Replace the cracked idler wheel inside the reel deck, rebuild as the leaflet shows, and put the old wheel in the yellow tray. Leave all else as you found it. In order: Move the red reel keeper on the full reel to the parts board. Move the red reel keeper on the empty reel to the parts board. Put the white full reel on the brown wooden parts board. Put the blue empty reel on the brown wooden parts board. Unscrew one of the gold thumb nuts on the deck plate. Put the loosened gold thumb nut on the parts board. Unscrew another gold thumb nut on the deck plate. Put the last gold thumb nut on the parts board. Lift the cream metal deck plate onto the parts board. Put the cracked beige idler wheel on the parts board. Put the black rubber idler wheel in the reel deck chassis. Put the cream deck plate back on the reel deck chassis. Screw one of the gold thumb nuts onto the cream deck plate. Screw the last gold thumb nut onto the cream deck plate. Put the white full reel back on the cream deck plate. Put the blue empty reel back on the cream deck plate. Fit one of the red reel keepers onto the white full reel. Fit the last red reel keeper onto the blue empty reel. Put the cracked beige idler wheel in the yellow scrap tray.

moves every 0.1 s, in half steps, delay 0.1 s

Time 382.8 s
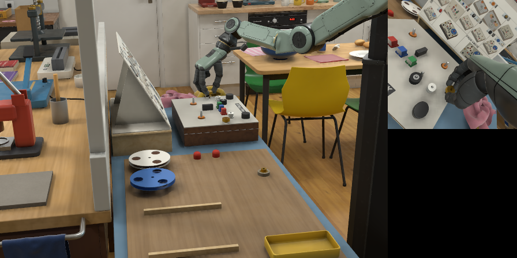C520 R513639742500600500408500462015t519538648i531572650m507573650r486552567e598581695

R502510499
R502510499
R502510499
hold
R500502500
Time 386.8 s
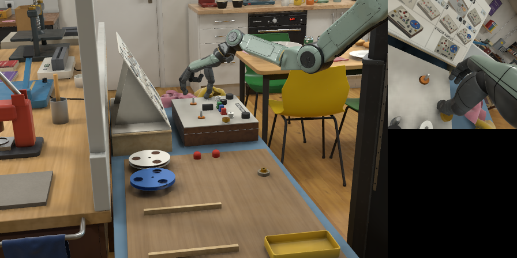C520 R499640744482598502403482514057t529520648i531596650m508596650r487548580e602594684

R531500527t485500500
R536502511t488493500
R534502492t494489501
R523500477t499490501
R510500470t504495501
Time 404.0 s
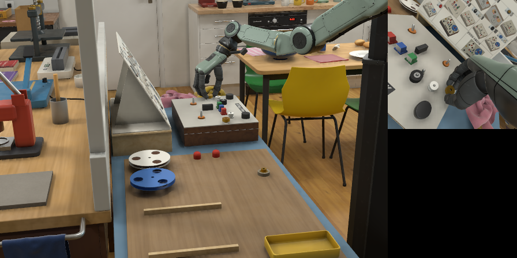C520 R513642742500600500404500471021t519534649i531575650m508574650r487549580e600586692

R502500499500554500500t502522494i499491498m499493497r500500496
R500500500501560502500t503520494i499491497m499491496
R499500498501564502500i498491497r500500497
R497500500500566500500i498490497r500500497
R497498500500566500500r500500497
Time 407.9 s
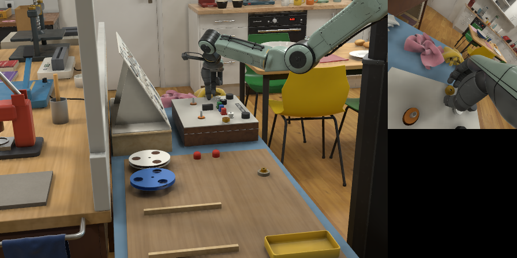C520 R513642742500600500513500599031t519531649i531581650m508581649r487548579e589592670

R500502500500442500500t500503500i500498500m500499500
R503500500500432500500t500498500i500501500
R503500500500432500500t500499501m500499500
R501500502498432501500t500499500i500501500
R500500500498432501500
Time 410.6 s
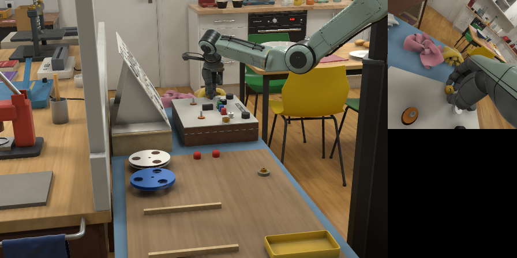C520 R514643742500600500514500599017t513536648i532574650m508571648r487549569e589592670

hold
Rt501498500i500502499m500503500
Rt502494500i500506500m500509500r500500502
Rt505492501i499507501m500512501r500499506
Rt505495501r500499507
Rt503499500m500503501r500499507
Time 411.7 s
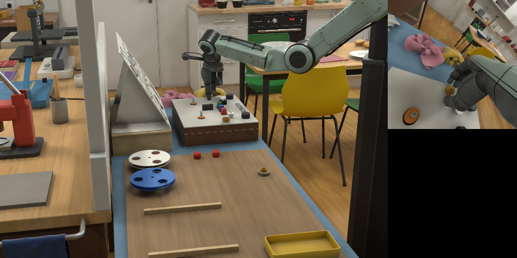C520 R513643742500600500513500599034t519530649i531582650m508583650r487548580e589592670

R500454500i500504500
R500448500t500497500m500503500
R502454499
R500472500
hold
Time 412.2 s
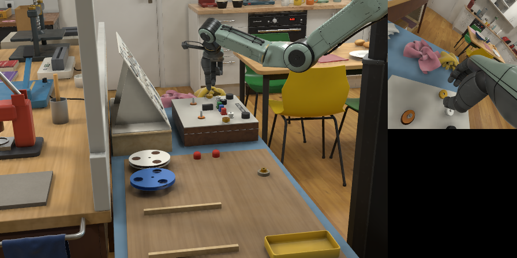C520 R513631742500600500513500599041t519526649i531586650m508586650r487548580e588590671

R500500500
hold
hold
Rt500492501i500511499m500505500r500500501
Rt499469501i500533496m500522499r499501515
Rt499448491i498551487m499542493r497529546
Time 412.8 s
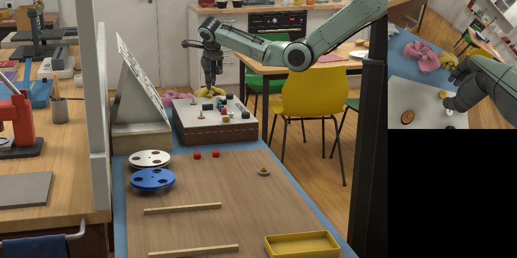C520 R513631742500600500513500599063t519515650i531600649m508594650r487548584e588590671

Rt501443477i497553478m498555482r495582550
Rt500461478i497534482m497546479r497601523
Ri498517488r501568498
Rt501493493r502526491
Rt501498497r501512493
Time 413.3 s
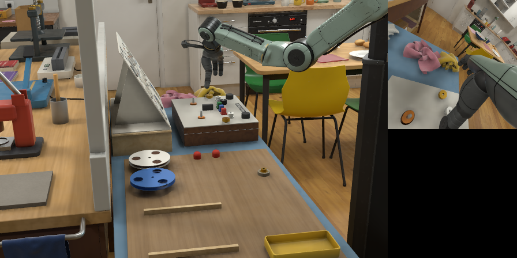C520 R513631742500600500513500599115t519457627i527654627m505655628r484647627e588590671

Rm500501499
R502500486500496500500t500503501i500497503m500496503r500500502
R505500461500490500500t500507506i500493507m500493507r500492508
R508500431500482500500t500509509i500490509m500490509r500489510
R510500407500476503500t500511509i500489509m500490509r500495504
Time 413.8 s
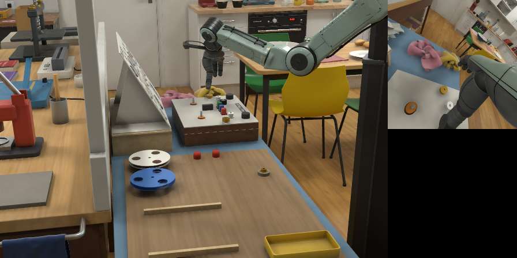C520 R514631734500600500505500600115t519463632i527648633m505649634r484647631e591596666

R513500395500472503500t500505504i500495504m500495504r500495504
R513502392500470500500i500496503m500496503
R513502392500472500500
R512502393498472501500t500501500
R510502392497470500500t500502501
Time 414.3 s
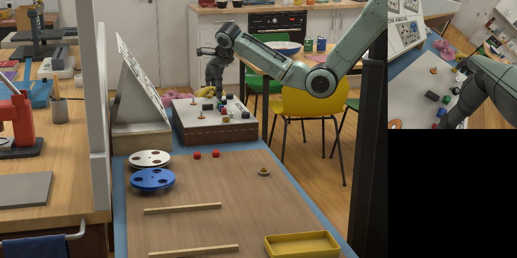C520 R518631704497600501478498598115t519468636i527641638m505642640r484643635e605610650

R512502390497470500500
R512502390498470501500
R512502393498470501500t500499499i500499501
R512502393497472500500t500501500i500501500
R510502392497470500500i500501500
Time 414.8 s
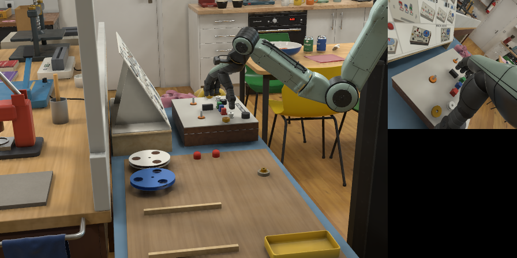C520 R521632674496600500452498587115t519470637i527641639m505642640r484642635e616617639

R510502392498470501500
R513502392498470501500
R513502395498470501500t500499500
R510502402498470501500
R509504403498470501500
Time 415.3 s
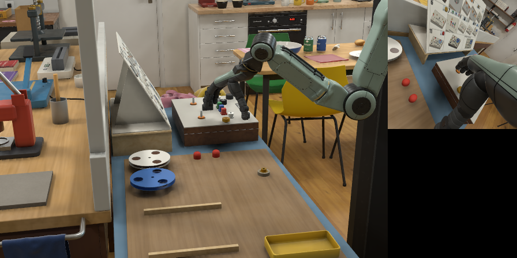C520 R525632645495600499429497570115t520471638i527642639m505642640r484642635e626620632

R510510397497472500500
R503516395497476500500
R488520398498474501500
R464522417498470501500
R437520450498468501500
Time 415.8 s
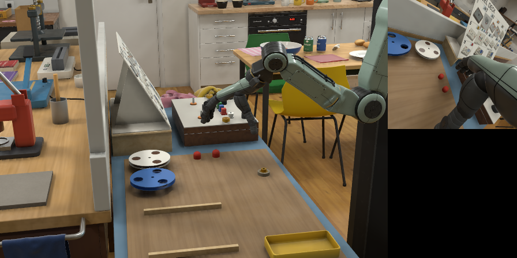C520 R523636618495600498413496549115t520471638i527642639m505641640r484642635e628621627

R413520478498468501500
R398518492498470501500
R392518497498470504500
R390518498499470506500
R393516498499472506500
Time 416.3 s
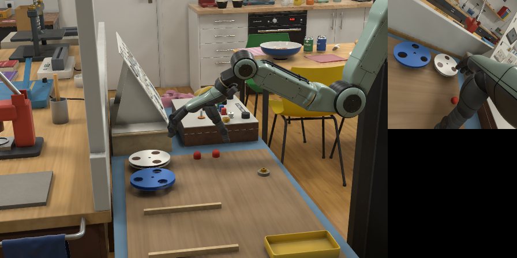C520 R496642614496600496402496520115t520471638i527642639m505641640r484642635e609614627

R398514498498474504500
R403516498498476504500
R412514499499478506500
R419512499499480506500
R430512501501482504500
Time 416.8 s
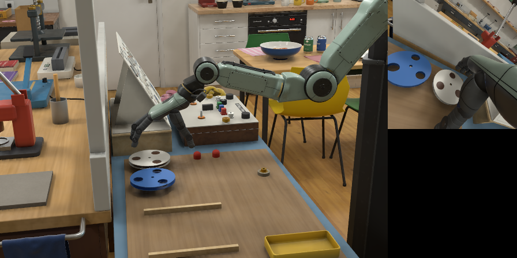C520 R471646612495600495400495497115t520471638i527642639m505641640r484642635e588600628

R446516501500486503500
R467516500498492504500
R487508503
hold
hold
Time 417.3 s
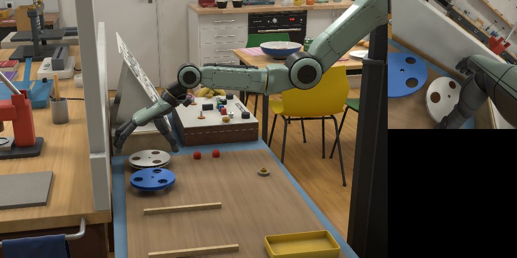C520 R463649612494600494401494490115t520471638i527642639m505641640r484642635e581593629

hold
hold
hold
R497500500
hold
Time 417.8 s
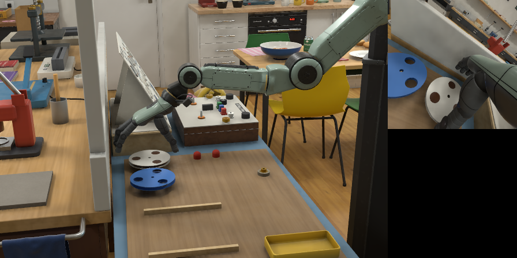C520 R462649612494600494401493490115t520471638i527642639m505641640r484642635e581593629

hold
hold
R500516500
R501530502
R501530502
R500522500
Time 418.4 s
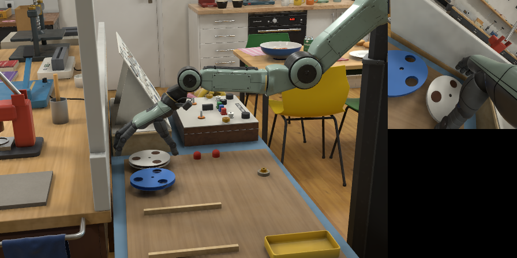C520 R462654612494600494401494490115t520471638i527642639m505641640r484642635e581593629

R500514500
R500506500
R500502500
hold
hold
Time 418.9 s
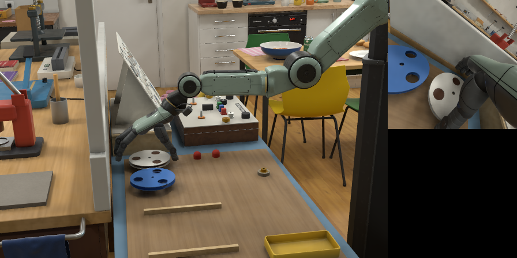C520 R462656612494600494401493490115t520471638i527642639m505641640r484642635e581593629

Rt500502501i500497502m500498501r500498501
Rt500505504i500494505m500495504r500495504
Rt500509506i500491506m500492506r500492506
Rt500510506i500489506m500490507r500490507
Rt500505503i500489506m500489506r500489506
Rt500494496i500489505m500489504r500489504
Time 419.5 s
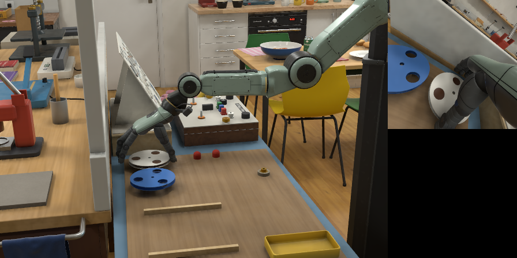C520 R462656612494600494401494490115t519477643i527631646m505632647r484633642e581593629

Rt500493494i500489503m500489502r500489502
Ri500489501m500489501r500490501
Ri500491500m500489500r500490501
Ri500496500m500495500r500494500
Ri500496500m500500499r500495500
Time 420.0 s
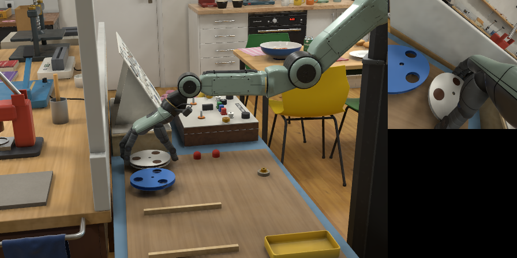C520 R462656612494600494401493490115t519471638i527614650m505615650r484615646e581593629

Rt501505503m500499500r500495500
Rt501514506i500492501m500495500
Rt501523508i500486501m500492500
Rt501523507i500484501m500492500
Rt499518505i499483501m501490500r500495500
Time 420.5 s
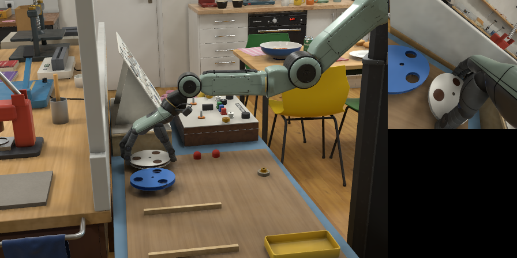C520 R462656612494600494401493490115t521479642i528614650m505616649r484612645e581593629

Rt496515503i499481501m501488500
Rt495515503
Rt494515503
hold
R498500501t494514502
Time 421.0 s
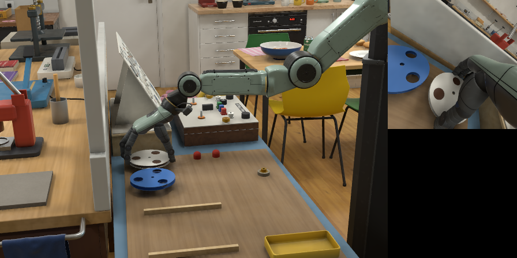C520 R462656612494600494401494490115t522481644i528614650m505616649r483612645e580593629

R498496501
R500492500
R500490500t494513502r501493501
hold
R498496501
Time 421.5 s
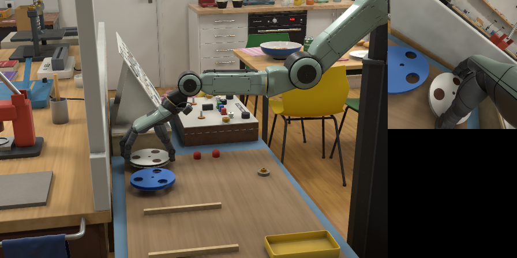C520 R462655612494600494401493490115t519481644i528614650m505616649r484612646e581593629

Rt495512502i499481502r501495500
hold
R500498500
R500490500
R503480500
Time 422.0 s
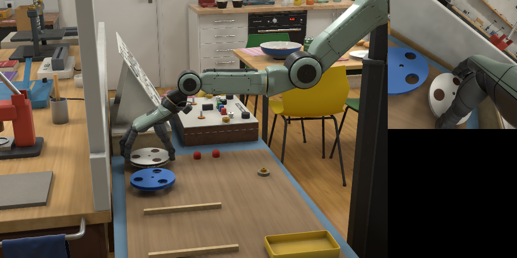C520 R462654613494600494401493490115t518480644i528613650m505616649r484612646e581593629

R523474500
R547470502t496511502i498481501m501488501r501494500
R567474502502498499500
R578480503
R584486504499498498500
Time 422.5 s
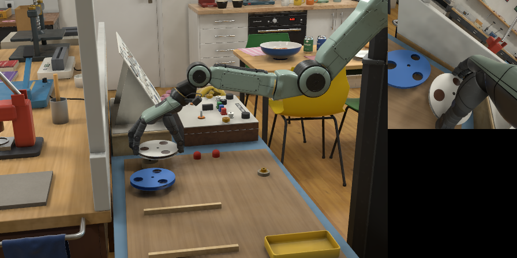C520 R473647613493600494401493489115t518480643i527613650m505615650r484611646e594604630

R589486505t496511502
R598484506500498497500
R605484506500496497500
R612482505
R619480507499498496500t498511502r501494501
